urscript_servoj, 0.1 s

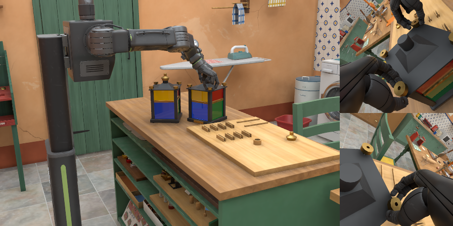R joints 90 -3 -110 61 62 -80 105, 623 28 192, 0 0 -100, 84 -54 0, 24, tips 10 21 104, 20 59 105, 5 56 105, -8 34 50, -18 33 46. L joints 82 29 -91 43 120 -59 -60, 674 197 192, 0 0 -100, -45 89 1, 24, tips 12 -21 104, 19 -58 105, 5 -59 105, -8 -34 51, -18 -33 46. Torso joints 861. Base. Camera -190 -1626 572, 33 91 -26, 94 -35 -3
servoj([1.5749, -0.0513, -1.9158, 1.0709, 1.0870, -1.3899, 1.8327]) # right
rq_move(181) # right
set_thumb([0.010, 0.021, 0.104]) # right
set_index([0.020, 0.059, 0.105]) # right
set_middle([0.005, 0.056, 0.105]) # right
set_ring([-0.008, 0.034, 0.050]) # right
set_little([-0.018, 0.033, 0.046]) # right
servoj([1.4230, 0.4998, -1.5913, 0.7556, 2.0943, -1.0221, -1.0395]) # left
rq_move(178) # left
set_thumb([0.012, -0.021, 0.104]) # left
set_index([0.019, -0.058, 0.105]) # left
set_middle([0.005, -0.059, 0.105]) # left
set_ring([-0.008, -0.034, 0.051]) # left
set_little([-0.018, -0.033, 0.046]) # left
set_torso([0.861])
set_base([0.000, 0.000, 0.0000])

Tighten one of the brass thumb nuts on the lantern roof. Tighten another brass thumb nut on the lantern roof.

servoj([1.5795, 0.1203, -1.8866, 1.2817, 0.9862, -1.1357, 1.4928]) # right
rq_move(173) # right
set_thumb([0.011, 0.020, 0.104]) # right
set_middle([0.005, 0.057, 0.105]) # right
servoj([1.5493, 0.6335, -1.8465, 1.1435, 1.7835, -0.6610, -0.1751]) # left
rq_move(167) # left
set_thumb([0.012, -0.020, 0.105]) # left
set_index([0.020, -0.060, 0.105]) # left
set_little([-0.018, -0.033, 0.045]) # left
set_base([0.000, 0.000, -0.0003])
